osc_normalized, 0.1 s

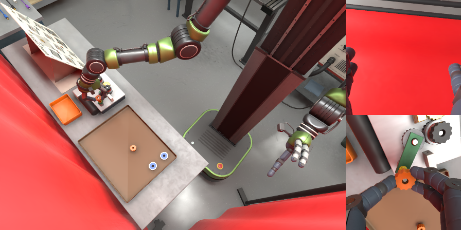R 538 -530 968, -6 3 -100, -94 33 7, 17, tips 0 -17 145, 12 17 146, -12 17 146. L 360 215 1215, 100 0 7, 7 0 -100, 126, tips 0 75 145, 12 -74 147, -12 -74 147. Base. Camera 721 22 1857, -36 -24 -90, -67 74 7

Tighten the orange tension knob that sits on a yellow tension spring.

[0.000, -0.002, 0.000, 0.000, 0.000, 0.000, 0.96, 0.000, 0.000, 0.000, 0.000, 0.000, 0.000, 0.000, 0.000, 0.000, 0.000, 0.000, 0.000, 0.000, 0.000, 0.000, -1.00, 0.000, 0.000, 0.000, 0.000, 0.000, 0.000, 0.000, 0.000, 0.000, 0.000, 0.000, 0.000]
